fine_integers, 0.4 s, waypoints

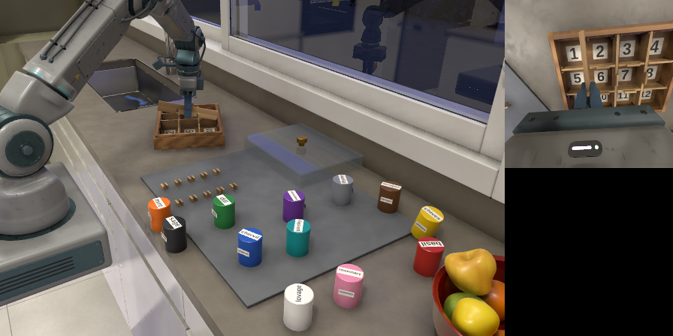R 561 321 86, -6 3 -100, 44 90 0, 5. Base. Camera 12 -847 563, 49 74 -46, 83 -56 0
56145,32121,8561,-6943,-29928,-244,453,0,0,0

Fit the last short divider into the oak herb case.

56153,32140,7985,-7139,-30234,-84,47,5,0,2
